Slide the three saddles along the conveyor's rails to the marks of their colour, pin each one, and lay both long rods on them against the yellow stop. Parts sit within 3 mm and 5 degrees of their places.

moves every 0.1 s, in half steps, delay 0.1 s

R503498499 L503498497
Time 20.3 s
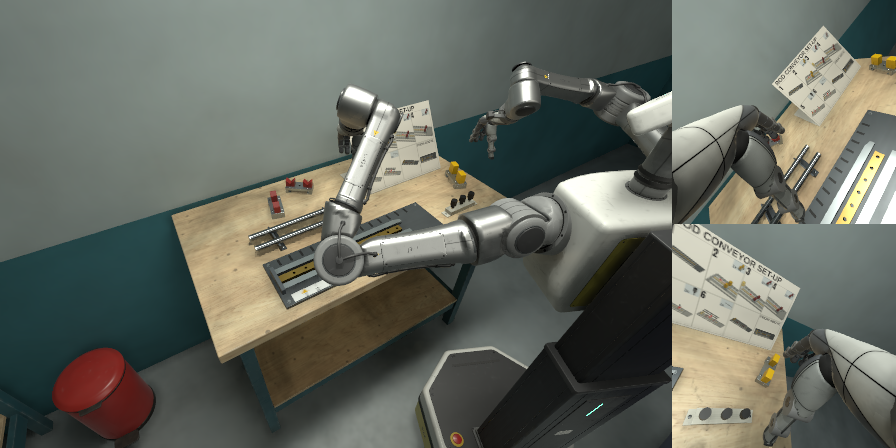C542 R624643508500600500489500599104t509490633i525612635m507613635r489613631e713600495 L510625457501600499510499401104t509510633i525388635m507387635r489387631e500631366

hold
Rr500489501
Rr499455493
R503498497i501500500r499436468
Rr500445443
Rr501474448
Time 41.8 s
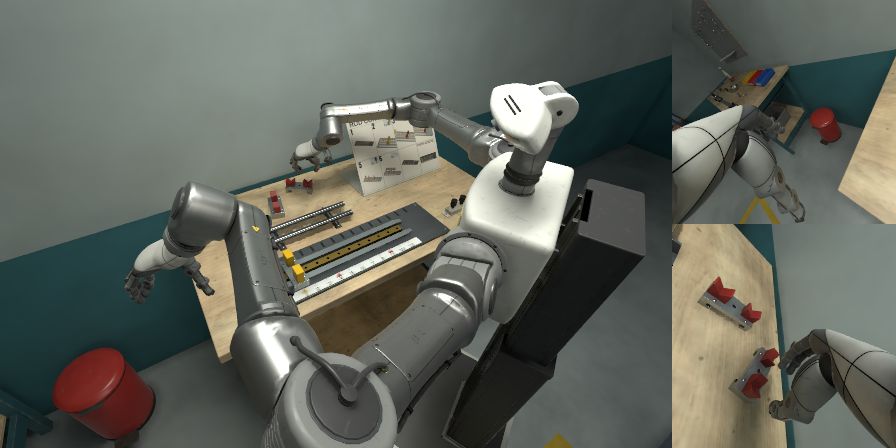C542 R469681531504593537401500511049t513518634i525584636m507584635r489544571e576618530 L421630349501600501600499500104t509510633i525388635m507387635r489387631e497585274

R503556497
R503544499
R501530503
R501514503
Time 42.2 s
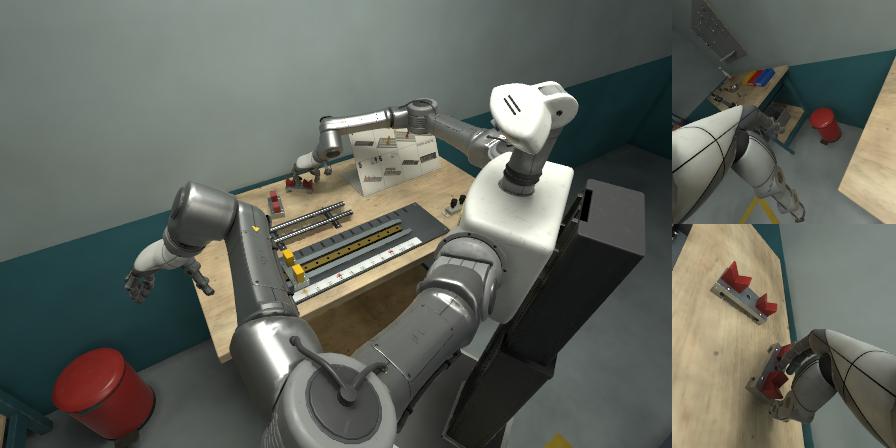C542 R469692530504593537401500511049t513518634i525584636m507584635r489544571e574625529 L421630349501600501600499500104t509510633i525388635m507387635r489387631e497585274

R504504501
hold
hold
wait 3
R501496503
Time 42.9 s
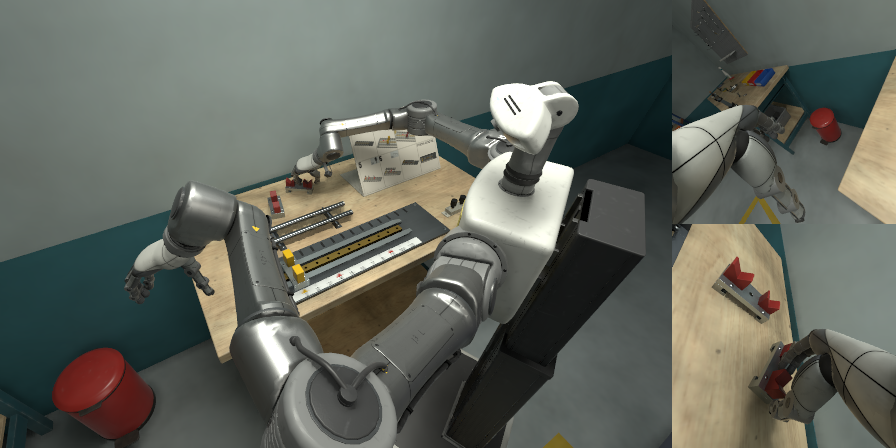C542 R469693531504593537401500511049t513518634i525584636m507584635r489544571e574625529 L421631349501600501600499500104t509510633i525388635m507387635r489387631e497585274

hold
R502498501
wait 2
Rt501503500i500496500m500497500
R503500499t501507500i500493500m500493500
Rt502510500i500490500m500490500
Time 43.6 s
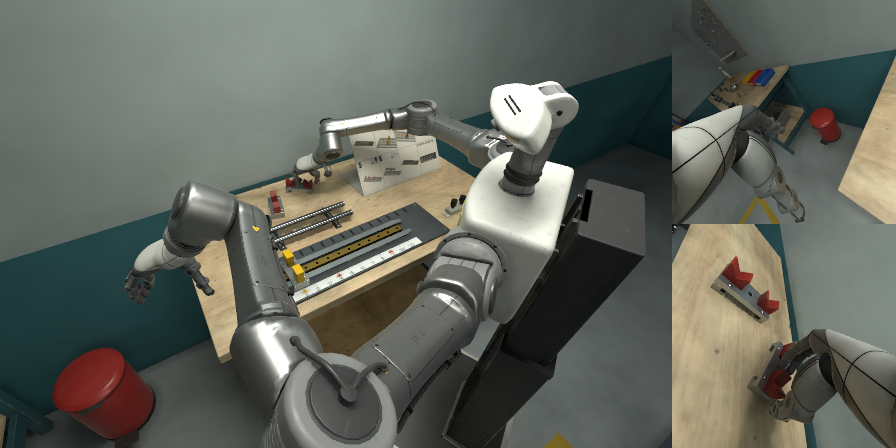C542 R469693531504593537401500511046t513519634i525582636m507582635r489544571e574625529 L421630349501600501600499500104t509510633i525388635m507387635r489387631e497585274

Rt502511500i500489500m500489500
R504498501t501509500i500494500m500495500
Rt500504499i500497499m499497499
Rt501517495i499492497m499492496r500500498
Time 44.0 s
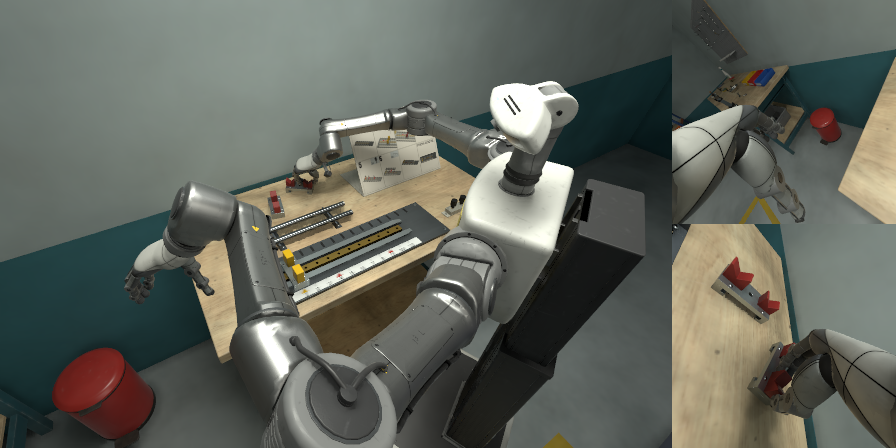C542 R469693531504593537401500511032t514526635i526575636m507575636r489544571e574625529 L421631349501600501600499500104t509510633i525388635m507387635r489387631e497585274

R504496501t503528490i498485495m499486494r500500497
R504482499t503531489i498484495m499485494r500500497
R503460497t503532489i498482495m499484494r500500497
R503436499t503531489r500500497
R503420499t503531489r500500497
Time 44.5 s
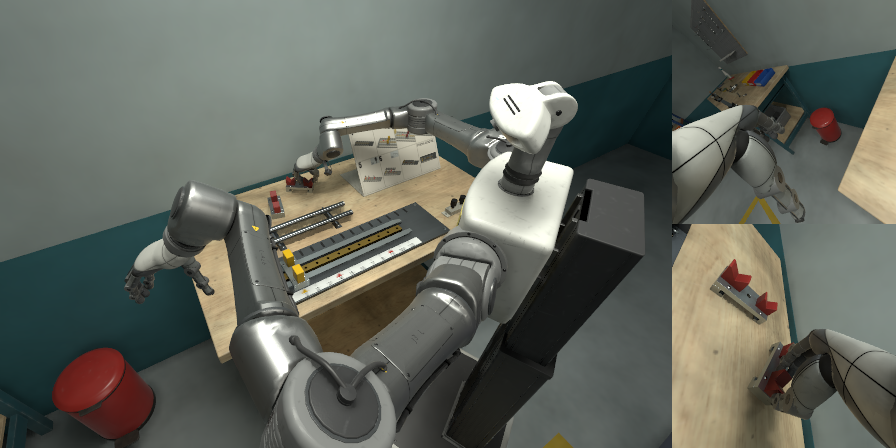C542 R469688531504593537401500511030t515528634i526574635m507574635r489544567e575621529 L421631349501600501600499500104t509510633i525388635m507387635r489387631e497585274

R503412499t503531489r500501497
R501416498t503531489r500501497
R502432501t503531489r500501497
R504452499t503531489r500501497
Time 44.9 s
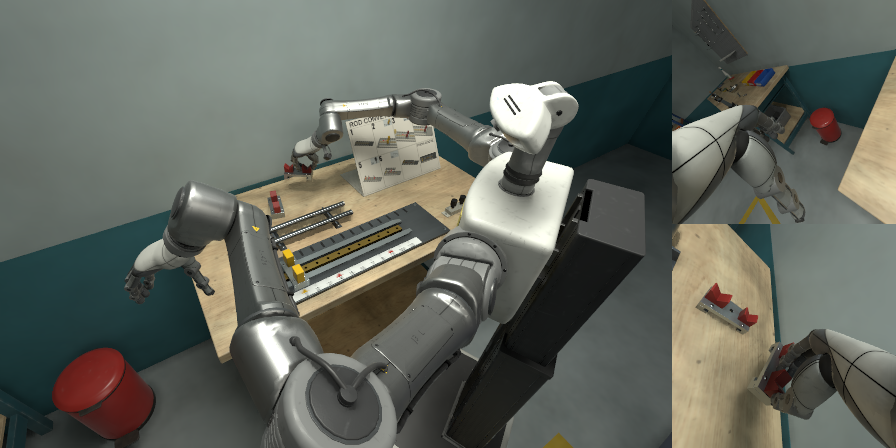C542 R469672530504593537401500511030t515528634i526574636m507574635r489545563e576613529 L421630349501600501600499500104t509510633i525388635m507387635r489387631e497585274

R504474499t503531489
Rt503531489r500501498
Rt503531489r500501499
Rt503531489
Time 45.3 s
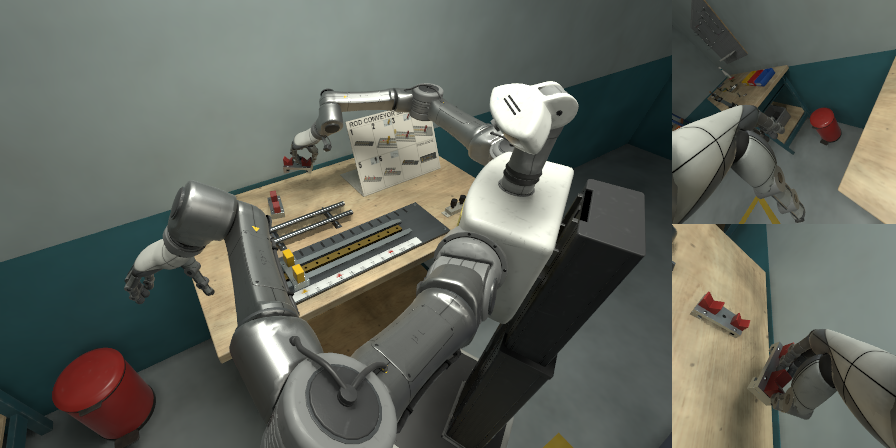C542 R469667530504593537401500511030t515528634i526574636m507574635r489546560e576612529 L421631349501600501600499500104t509510633i525388635m507387635r489387631e497585274

Rt502531489
Rt502531489 B500505496
Rt502531489 B499514489
Rt502531489 B498524480
R500494494t502531489 B498534472
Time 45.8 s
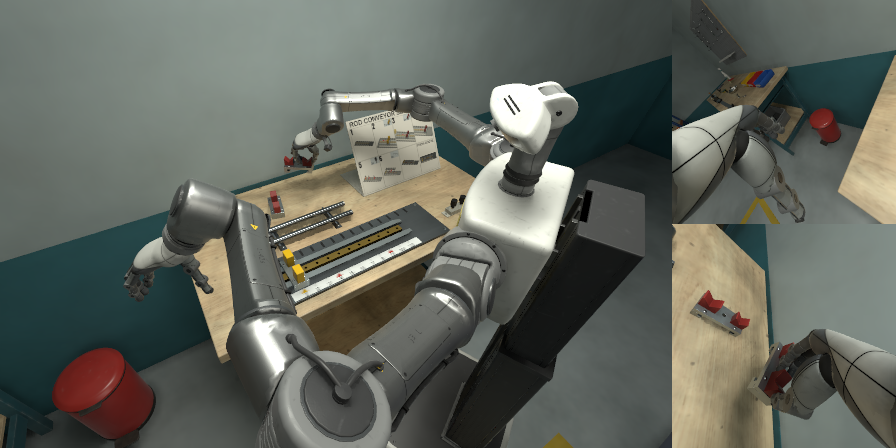C542 R470668531505593537401500513030t515528634i526574636m507574635r489546560e577612528 L420630350500600500600500499104t509510633i525388635m507387635r489387631e494585273

Rt502531489 B498543465
Rt502531489 B498551459
Rt502531489 B498557453
Rt502531489 B498562449
